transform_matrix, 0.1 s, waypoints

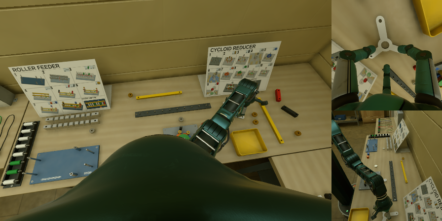R 463 -426 84, 0 1 -100, -47 88 1, 60, tips 0 -38 152, 33 19 153, -33 19 153. Base. Camera 95 -6 792, 48 -4 -88, -8 -100 0
matrix: -0.884 -0.467 -0.004 0.463 -0.467 0.884 0.008 -0.426 0.000 0.009 -1.000 0.084; gripper: 0.060; thumb: 0.000 -0.038 0.152; index: 0.033 0.019 0.153; middle: -0.033 0.019 0.153
base: 0.000 0.000 0.000

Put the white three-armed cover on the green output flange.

matrix: -0.886 -0.463 0.003 0.466 -0.463 0.886 0.001 -0.429 -0.003 0.000 -1.000 0.075; index: 0.033 0.020 0.153
